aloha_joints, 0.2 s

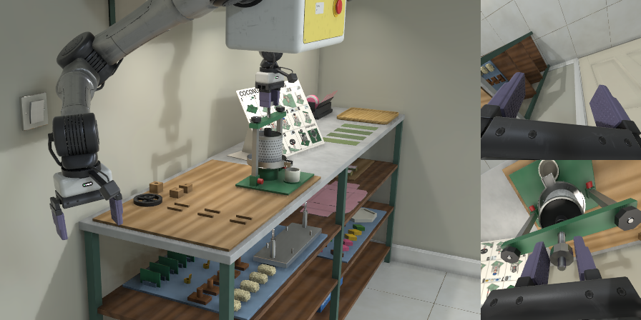R joints 19 93 -64 118 -112 50 44, 270 -498 280, 0 0 -100, 17 99 0, 37. L joints 62 3 123 115 125 80 18, 168 516 228, -3 -9 -100, 53 84 -9, 94. Torso joints 671. Base. Camera -572 1347 668, 44 -85 -28, -89 -46 2
[1.084, 0.048, 2.144, 2.015, 2.174, 1.397, 0.306, 1.00, 0.333, 1.616, -1.123, 2.057, -1.961, 0.869, 0.763, 0.40, 0.671, 0.000, 0.000, 0.000]

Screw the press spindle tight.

[1.084, 0.048, 2.144, 2.015, 2.174, 1.397, 0.306, 1.00, 0.318, 1.616, -1.108, 2.058, -1.964, 0.870, 0.296, 0.40, 0.671, 0.000, 0.000, 0.000]
